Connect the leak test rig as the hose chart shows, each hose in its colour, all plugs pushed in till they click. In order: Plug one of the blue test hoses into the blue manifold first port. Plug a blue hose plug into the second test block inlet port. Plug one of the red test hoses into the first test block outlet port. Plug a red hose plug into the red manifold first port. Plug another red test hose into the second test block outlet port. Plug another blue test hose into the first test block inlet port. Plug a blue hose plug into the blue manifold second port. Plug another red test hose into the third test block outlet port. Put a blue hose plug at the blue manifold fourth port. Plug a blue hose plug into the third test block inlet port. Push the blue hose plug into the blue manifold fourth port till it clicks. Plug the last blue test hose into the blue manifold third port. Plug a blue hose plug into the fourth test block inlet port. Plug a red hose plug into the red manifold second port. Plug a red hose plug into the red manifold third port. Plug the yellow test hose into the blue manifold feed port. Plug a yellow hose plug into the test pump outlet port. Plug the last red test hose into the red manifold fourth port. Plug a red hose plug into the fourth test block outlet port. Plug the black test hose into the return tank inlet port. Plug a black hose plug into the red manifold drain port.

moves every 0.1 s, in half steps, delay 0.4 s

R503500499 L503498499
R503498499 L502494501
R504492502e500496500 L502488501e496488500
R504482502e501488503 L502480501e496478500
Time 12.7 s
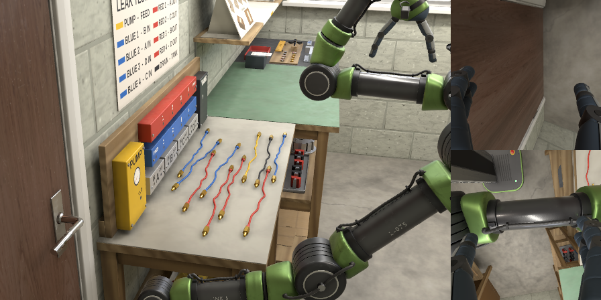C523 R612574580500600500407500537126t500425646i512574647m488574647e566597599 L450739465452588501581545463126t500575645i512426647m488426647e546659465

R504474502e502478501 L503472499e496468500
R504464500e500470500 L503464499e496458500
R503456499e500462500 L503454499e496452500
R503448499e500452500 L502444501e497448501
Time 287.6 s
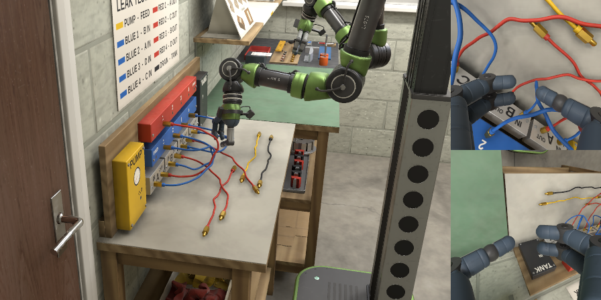C523 R571617765470590468496465406025t500478630i512520631m488520630e630602703 L498662633475595517534525410023t500520629i512480630m488481630e586602610

L545520452508436497500
L543520457509436500500
L542520459509436500500
L538520462509436500500
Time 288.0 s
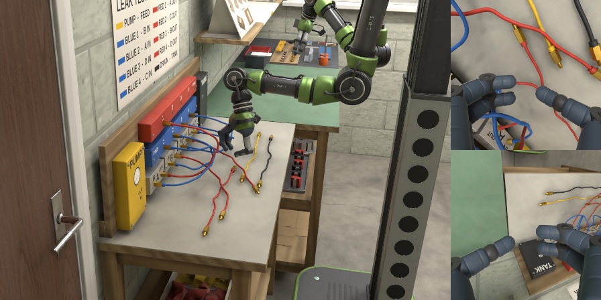C523 R571617765470590468496465406025t500478630i512520631m488520630e630602703 L507666624475596509567524430023t500520629i512480630m488481630e591602607

L538520462510434498500
L538520462511432496500
L536518461509432493500
L531516463508436492500
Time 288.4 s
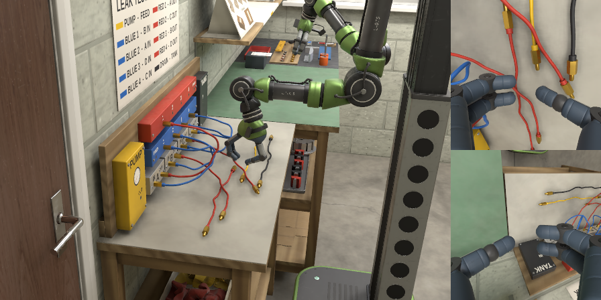C523 R571617765470590468496465406025t500478630i512520631m488520630e630602703 L514670617473596504589526462023t500520629i512480630m488481630e597603605

L527512468508444492500
L522510475507458494500
L514506482504472495500
L509504489
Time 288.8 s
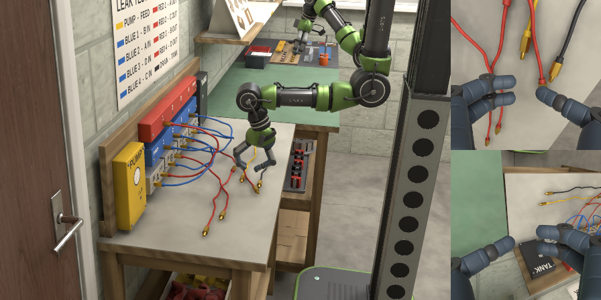C523 R571617765470590468496465406025t500478630i512520631m488520630e630602703 L520674610475597499597525501023t500520629i512480630m488481630e601603605

L504500495501494498500
hold
hold
hold
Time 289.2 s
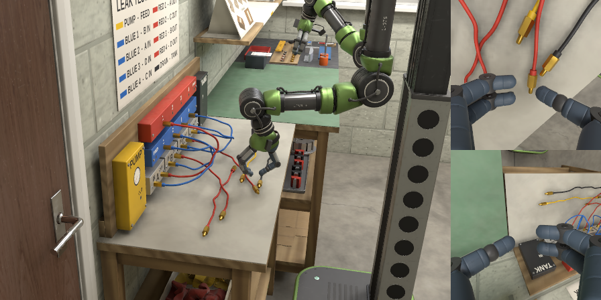C523 R571617765470590468496465406025t500478630i512520631m488520630e630602703 L523675606479598497594521526023t500520629i512480630m488481630e603603605

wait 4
L502534490501502487500t500499500i500501500m500501500
L504566482503506477500t500497499i500503499m500502499
L502574481504506476500t500499500i500501500m500501500
L499556487502504481500t500497498i500503499m500503499
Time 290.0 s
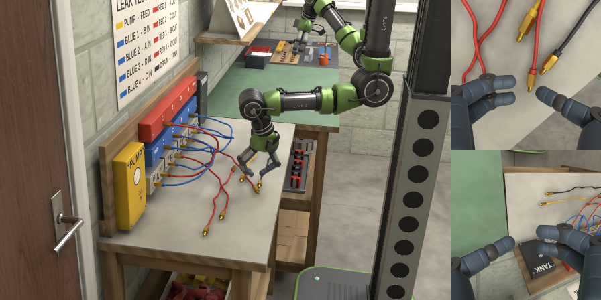C523 R571617765470590468496465406025t500478630i512520631m488520630e630602703 L523675606480598496594520527023t500520629i512480630m488481630e603603605

L501536494t500499500i500501500m500501500
L502522496500500496500t500497499i500502499m500502499
L503510503t500501502i500500501m500499501
L500504511
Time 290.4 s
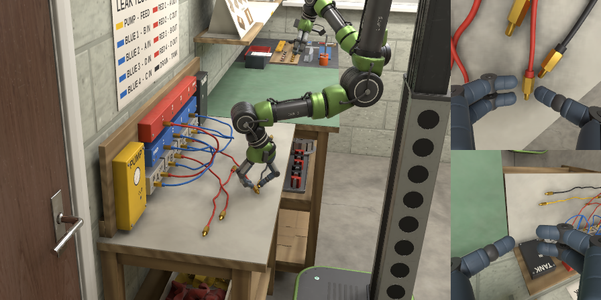C523 R571617765470590468496465406025t500478630i512520631m488520630e630602703 L524685604491600498596509525020t500519629i512482630m488482630e595603605

L496504518t500504503i500499501m500499501
L496504520t500504503
L498504514t500505504
Lt500505504
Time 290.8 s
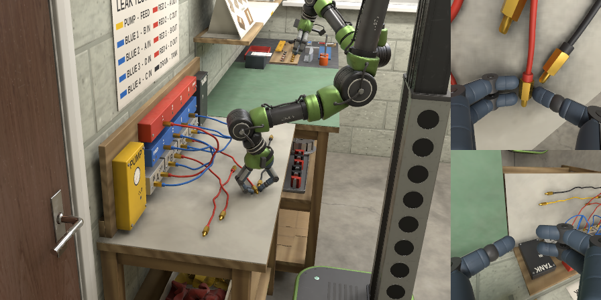C523 R572617765469590468496465406025t500478630i512520631m488520630e630602703 L524688603494600498597506525016t500516627i512483630m488483630e591602604

L503506503t500506504
L504508502t500506505
hold
Lt500500504i500504500m500504500
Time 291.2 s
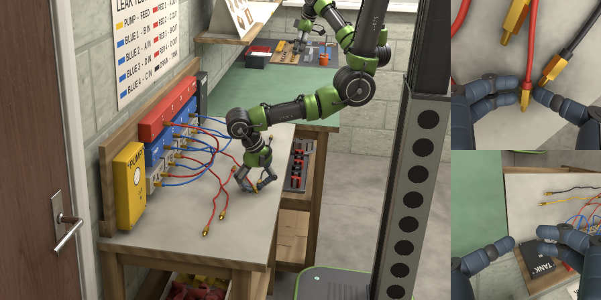C523 R571617765470590468496465406025t500478630i512520631m488520630e630602703 L523688606494600498597506525017t500516628i512483631m488482630e590602604

Lt500498502i500505500m500505500
Lt500497502i500505500
Lt500502502i500505500m500499500
L500508500t500501501i500501499m500501499
L500506500t500496498i500504497m500505497
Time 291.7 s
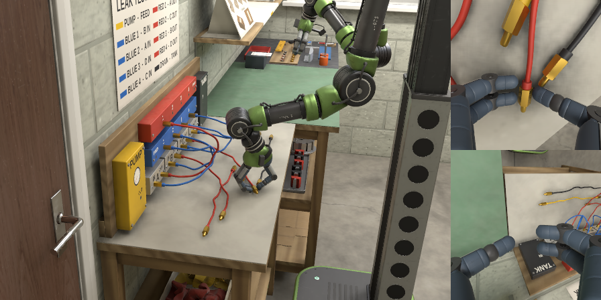C523 R572617765470590468496465406025t500478630i512520631m488520630e630602703 L523688606494600499597506524016t500516628i512483631m488483630e590602604

L500504500t500491495i500507495m500510495
L500498500t500488493i500510494m500511494
L500492500t500489494i500509495m500510495
L502482501t500490495i500508496m500509496
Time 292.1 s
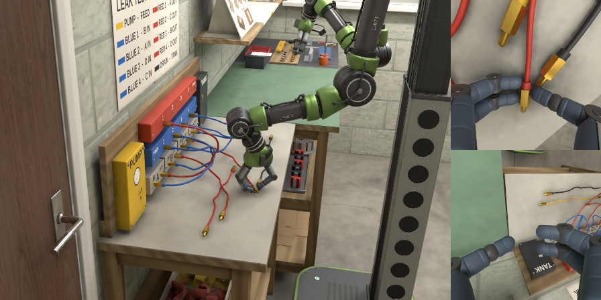C523 R572617765469590468496465406025t500478630i512520631m488520630e630602703 L523688606494600498597506524011t500514628i512487631m488484631e590602604

L504476502t500493497m500508497
L502472501t500493497i500509496m500510496
L500480500t500492496m500510495
L501488498
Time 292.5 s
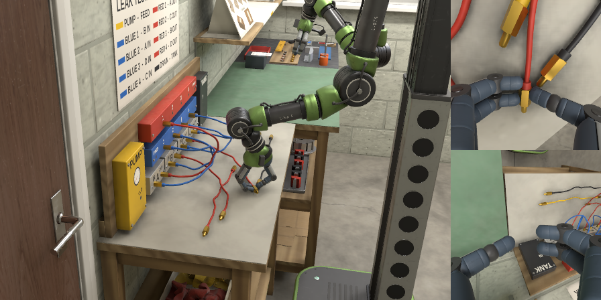C523 R571617765470590468496465406025t500478630i512520631m488520630e630602703 L523688606494600498597506525005t500511625i512489629m488488629e590603605

Lt500491495i500510494m500510494
hold
hold
L502496501499506506500
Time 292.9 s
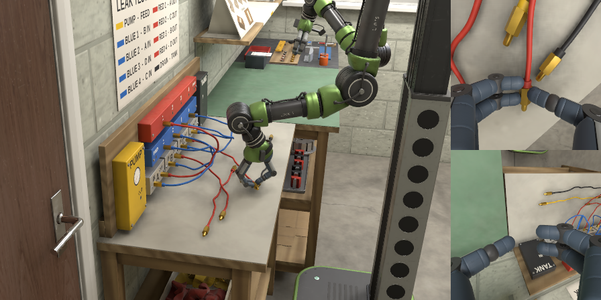C523 R571617765470590468496465406025t500478630i512520631m488520630e630602703 L523684606494600498597506525005t500510626i512489630m488488630e592603605

L498492504499514513500
L493484506499528517500
L486476507499540517500
L480468506497554516500
L474464509497564516500
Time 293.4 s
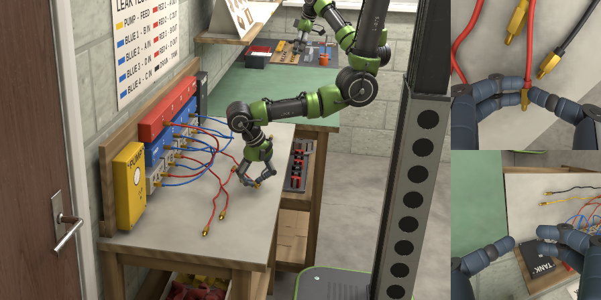C523 R571617765470590468496465406025t500478630i512520631m488520630e630602703 L523684606493600498597507524005t500510626i512489630m488488630e592603605

L472460510496570514500
L469456511498572510500
L467452512497572507500
L464450513496572505500
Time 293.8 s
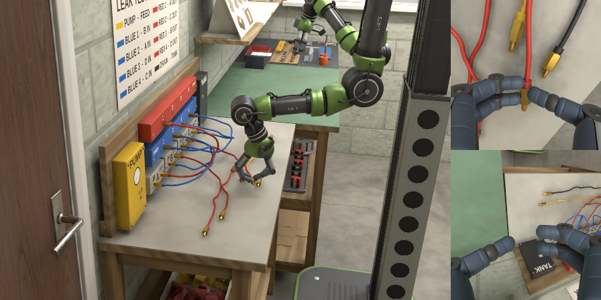C523 R571617765470590468496465406025t500478630i512520631m488520630e630602703 L520680607483599500599517503005t500510626i512489630m488488630e596603605

L465448515496570500500t500491496m500511493
L466446518494570498500
L462444518495568496500
L459444519496566494500
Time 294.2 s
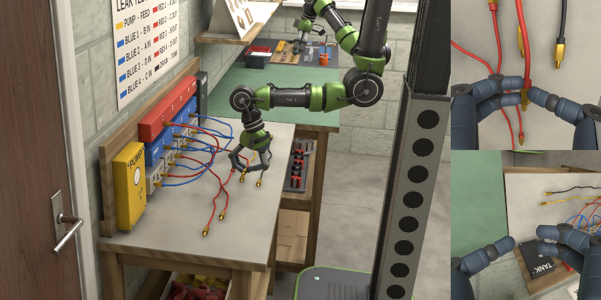C523 R571617765470590468496465406025t500478630i512520631m488520630e630602703 L515673609478597507590523462005t500510626i512489630m488488630e596603605

L454444519497562492500
L452442525497562492500
L450442530498560495500
L448442534502560496500
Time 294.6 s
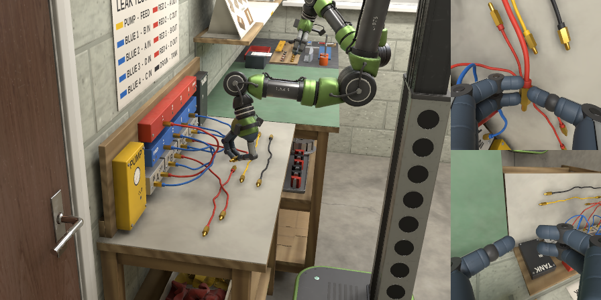C523 R571617765470590468496465406025t500478630i512520631m488520630e630602703 L508664612483598513566521428005t500510626i512489630m488488630e592603606

L443440541503560499500
L439438545504560500500
L433438554504556500500
L427440558504550500500
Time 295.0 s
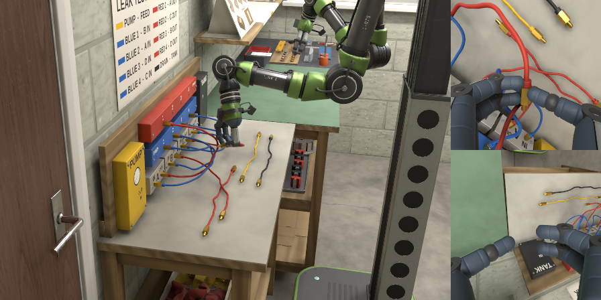C523 R571617765470590468496465406025t500478630i512520631m488520630e630602703 L500654617493598516536518408005t500510626i512489630m488488630e582601608

L422454558504542502500
L421470555502532501500
L427488547502522501500
L436498537502512501500
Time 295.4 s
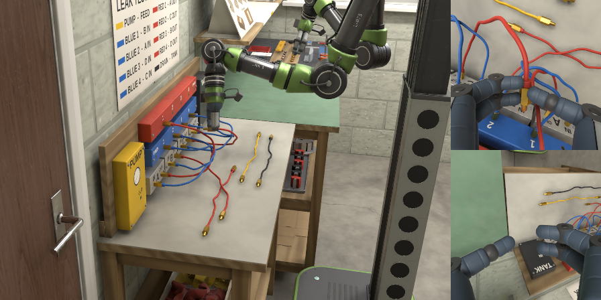C523 R571617765470590468496465406025t500478630i512520631m488520630e630602703 L489644624500598519502519402005t500510627i512489630m488488630e572599611

L453502523
L468502512t500492496
L485500504
hold
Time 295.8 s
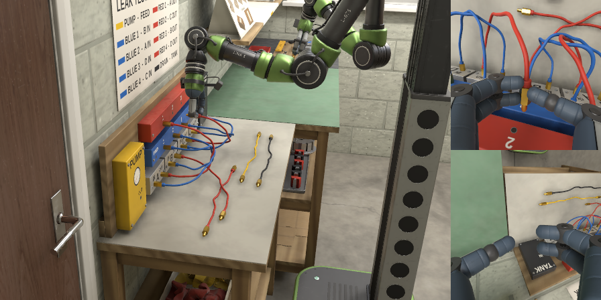C523 R571617765470590468496465406025t500478630i512520631m488520630e630602703 L476638634505598520481521404005t500510627i512489630m488488630e559593616

hold
hold
L497498501498502499500
L493496501499504497500
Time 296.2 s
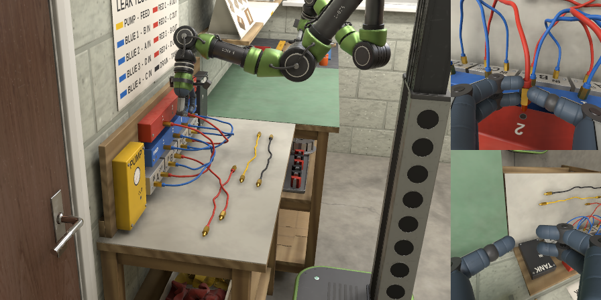C523 R571617765470590468496465406025t500478630i512520631m488520630e630602703 L469639637505598521479521405005t500510627i512489630m488488630e552589618

L486496503
L484496502500502500500
L487498501502498512500
L489500500506496522500
L494500499506496522500
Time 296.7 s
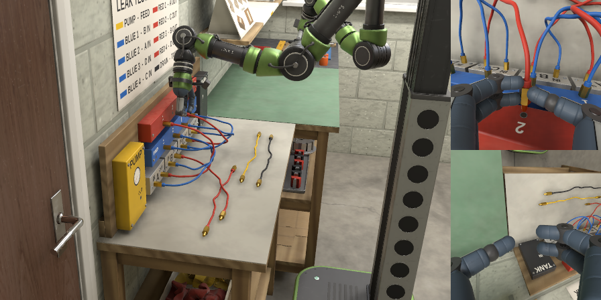C523 R571617765470590468496465406025t500478630i512520631m488520630e630602703 L468639638505598520478521405005t500510627i512489630m488488630e551588619

hold
hold
hold
hold
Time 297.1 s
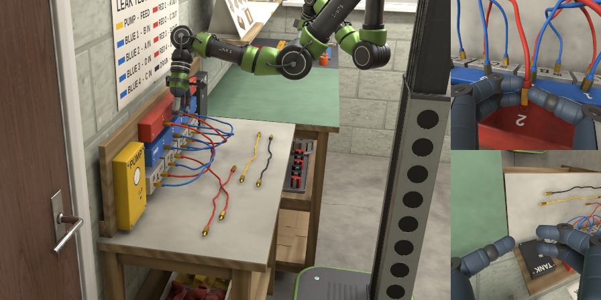C523 R571618765470590468496465406025t500478630i512520631m488520630e630602703 L465639638501598521478521405005t500510627i512489630m488488630e552589619

L496492498501498507500
L497488497504496515500
L499486497506496522500t500492497i500511493m500512492
L501484498505494524500
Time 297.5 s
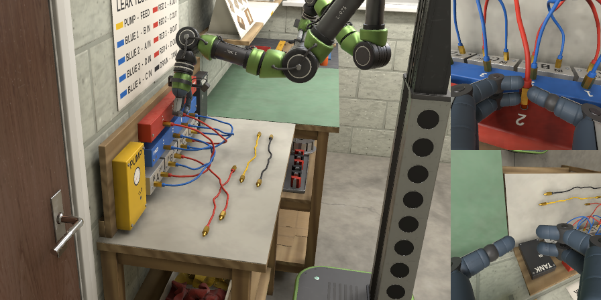C523 R572617765470590468496465406025t500478630i512520631m488520630e630602703 L465639638495597522477521405005t500510627i512489630m488488631e554590618

L498484499505496519500
L494490499t500488493i500509495m500510494
L491496500t500492494i500505500m500504500
L488500503t500492495m500504501
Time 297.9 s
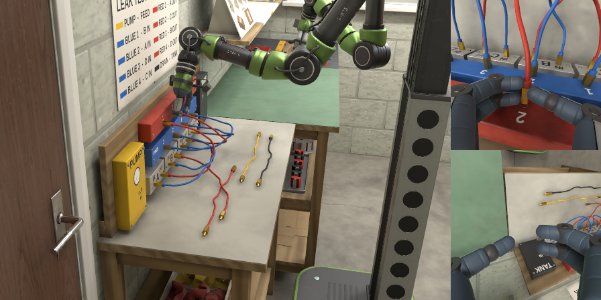C523 R571618765470590468496465406025t500478630i512520631m488520630e630602703 L465639638489596524477521405005t500510627i512489630m488488631e557592617

L485500504
L488498503t500492496i500505499m500505500
L493498501t500492495i500506498m500505499
L493498501t500492495
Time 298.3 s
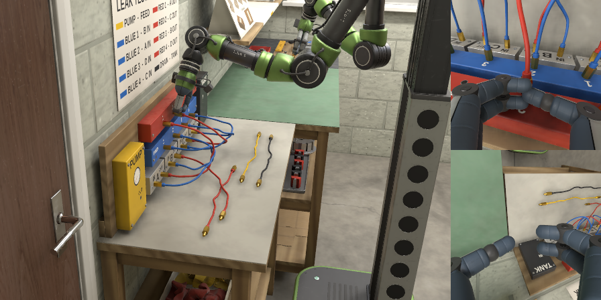C523 R571617765470590468496465406025t500478630i512520631m488520630e630602703 L463637638480595525477521405000t500504625i512497625m488497625e560593617

Lt500491494m500506498
Li500506497
hold
hold
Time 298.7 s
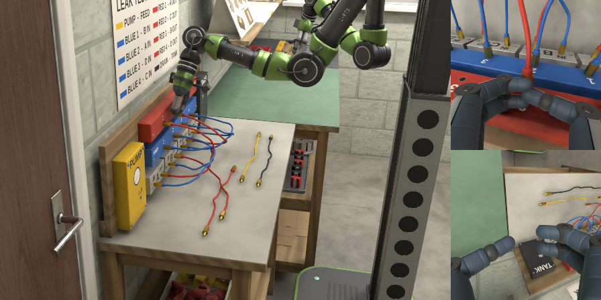C523 R572617765470590468496465406025t500478630i512520631m488520630e630602703 L462637639480595525477521405000t500504626i512498627m488498627e558593617

L488496502500498504500
L486492503501498507500
L484492502501498507500
L484492502502498505500
hold
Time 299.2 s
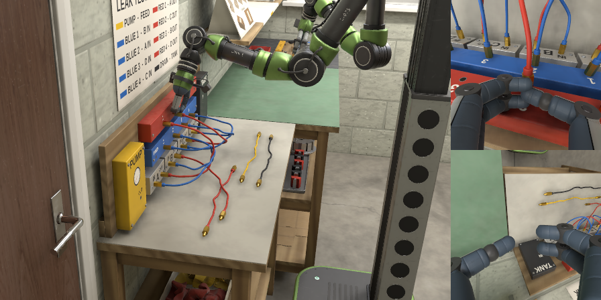C523 R572617765470590468496465406025t500478630i512520631m488520630e630602703 L462637639480595525477521405000t500503626i512498627m488498627e558592617

Lt500491494
hold
hold
L496490500i500507497m500506497
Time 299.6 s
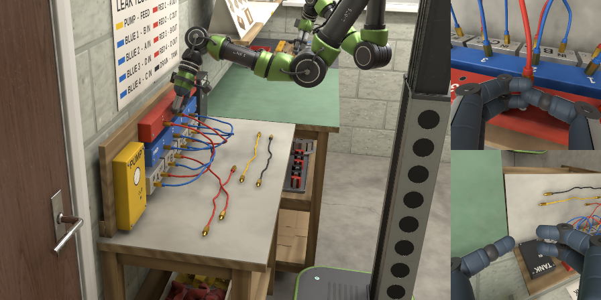C523 R572617765469590468496465406025t500478630i512520631m488520630e630602703 L462637639477594526477520405000t500503626i512499627m488498627e559593617

L504490500
L506490501t500497497i500501500m500500499
Lt500509501i500490502m500490502
L504496500t500514502i500483503m500484503
Li500485502m500484503
Lt500511502i500489502m500484503
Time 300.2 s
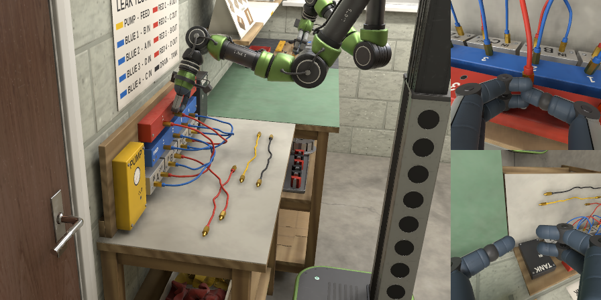C523 R572617765470590468496465406025t500478630i512520631m488520630e630602703 L462636639476594526477521405000t500503627i512499628m488498627e560594617

Lm500488502
Lm500495501
L503498497m500501500
L509492495i500499500
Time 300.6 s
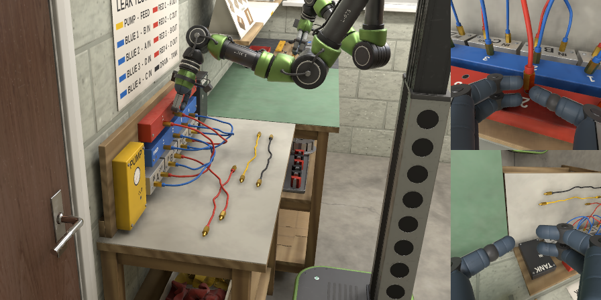C523 R571617765470590468496465406025t500478630i512520631m488520630e630602703 L462636639476594526478521405011t500515628i512486630m488487629e561594616

L514486493m500503500
L523474488
L530464487
L530464487
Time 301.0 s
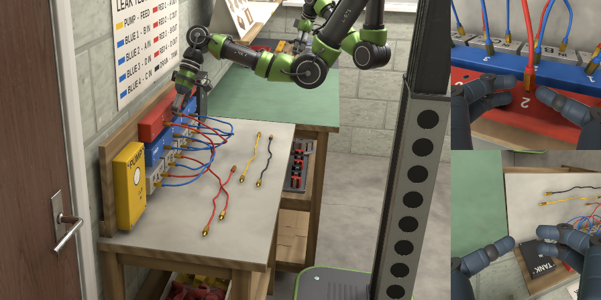C523 R571617765470590468496465406025t500478630i512520631m488520630e630602703 L462635639476594526478521405024t500520629i512481631m488477631e561594617

L523472488
L515484491
hold
hold
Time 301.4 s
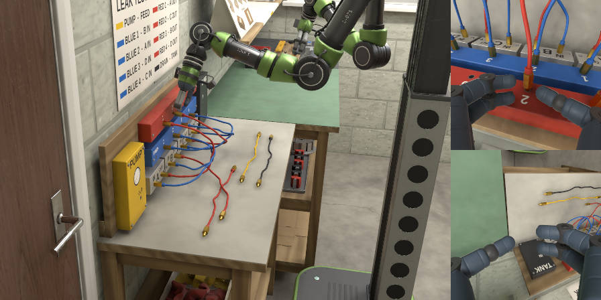C523 R571617765470590468496465406025t500478630i512520631m488520630e630602703 L465632638476594526478521405023t500521629i512480631m488480631e563595616

hold
hold
L497512503497502488500
L493528506493504475500
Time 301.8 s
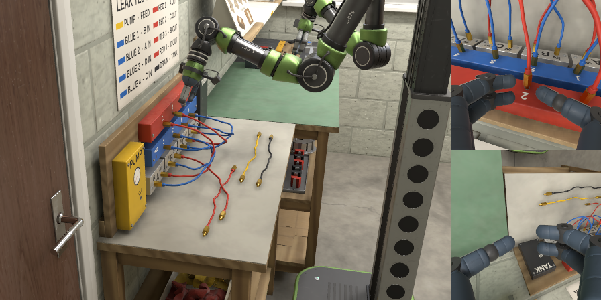C523 R571617765470590468496465406025t500478630i512520631m488520630e630602703 L468628636476594526478521405023t500521629i512480631m488480631e565596615

L491540507491504466500
L491544505492504464500
L496538505495504472500
L499528502
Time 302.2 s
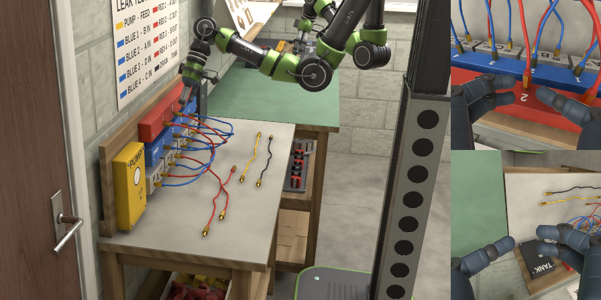C523 R571617765470590468496465406025t500478630i512520631m488520630e630602703 L468630636480595525478521405023t500521629i512480631m488480631e564596615

L504522502
L504518500
L504512500500500500500
hold
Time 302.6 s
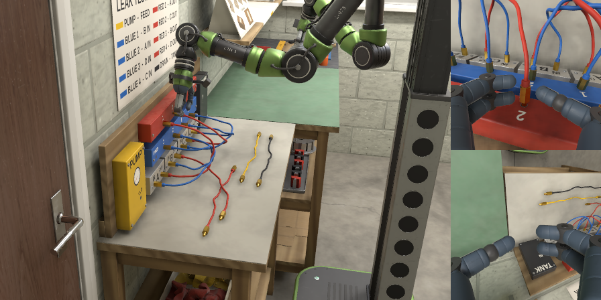C523 R571618765470590468496465406025t500478630i512520631m488520630e630602703 L467637637499598521479521404023t500521629i512480631m488480631e554590618

hold
hold
Lt500496500i500505500m500504500
Lt500495500m500505500
